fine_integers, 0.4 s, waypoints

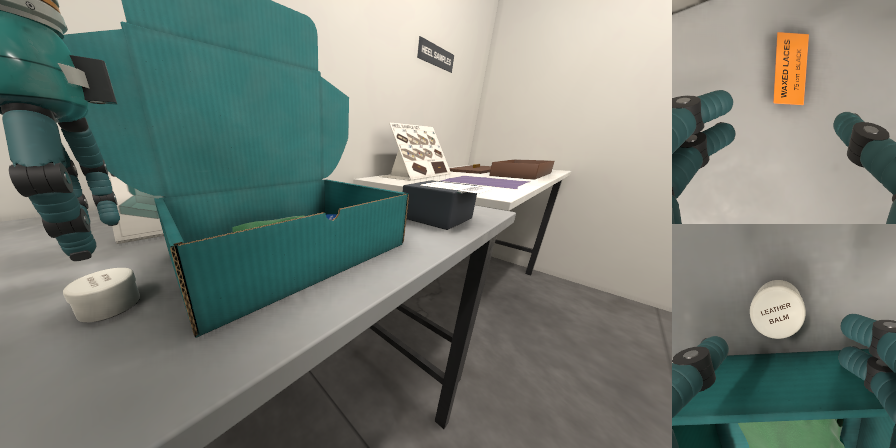R 381 227 86, 1 -1 -100, 77 64 1, 72, tips 0 -45 146, 12 44 147, -12 44 147. L 453 705 156, 32 10 -94, 29 -96 0, 64, tips 0 41 146, 12 -40 147, -12 -40 147. Base. Head 0 19. Camera 189 0 152, 95 0 -33, 0 -100 0
38116,22670,8637,13213,28350,-4,7160,0,-4500,14550,1152,4351,14654,-1151,4388,14663,45264,70454,15572,-30145,-4423,-5249,6380,0,4105,14560,1151,-3988,14654,-1151,-3980,14669,0,0,0,-3,3312

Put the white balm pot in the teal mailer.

37329,22807,2354,13372,28402,39,7229,0,-4551,14547,1152,4383,14656,-1152,4420,14664,45265,70450,15525,-30149,-4427,-5233,6424,0,4134,14562,1152,-4041,14642,-1151,-4034,14657,-5,1,0,18,3312
